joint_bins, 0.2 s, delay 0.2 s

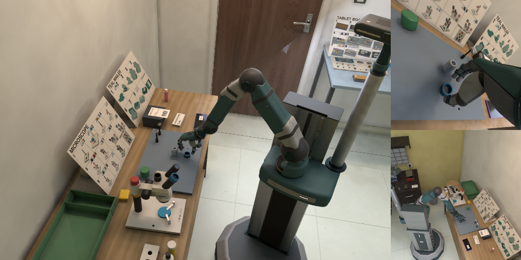R joints 92 37 121 -16 0, 61 -513 66, 0 0 -100, -3 -100 0, 50, tips 15 14 124, 24 79 125, 6 80 125. Torso joints 660. Base. Camera 1155 125 1321, -66 -36 -66, -51 86 4

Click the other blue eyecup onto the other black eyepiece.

128 136 126 122 128 133 128 128 128 128 128 128 128 128 128 128 128 128 128
